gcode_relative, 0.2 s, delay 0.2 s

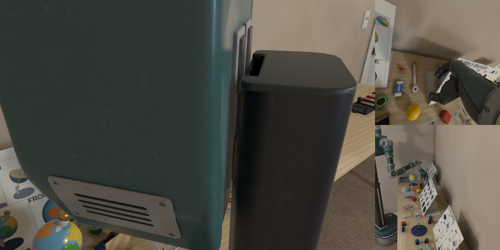R 354 -439 213, 0 1 -100, 38 -92 0, 46, tips 15 16 125, 24 77 125, 7 77 125, -10 40 66, -21 39 60. Base. Camera -78 261 709, 27 -86 -44, -96 -29 -2

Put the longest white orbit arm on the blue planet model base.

G91 G1 X2.3 Y-1.2 Z-25.7 A0.2 B0.1 C-7.7 S46.0
